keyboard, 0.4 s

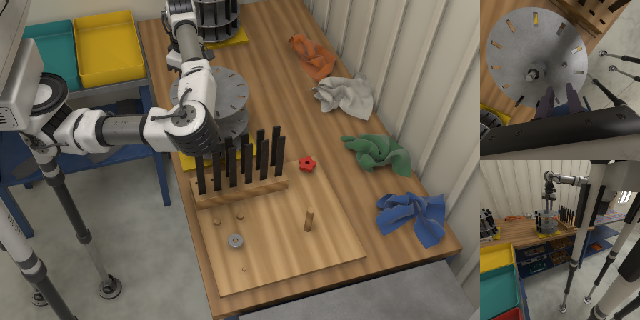R -144 916 1046, 1 100 1, -46 1 -89, 23. Base. Camera 1987, 0 77 64, 100 0 0

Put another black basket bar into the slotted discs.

> d39 r2 s83 q21
